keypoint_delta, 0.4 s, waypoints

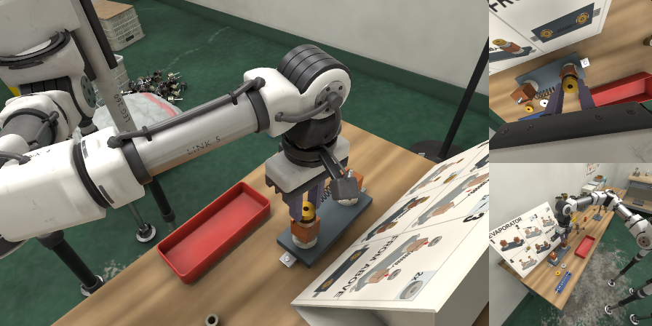R 52 423 324, -1 100 1, -83 0 -56, 27. Camera 527, -7 70 71, 99 10 0

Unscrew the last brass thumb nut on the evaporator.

R502500498468500510539500487
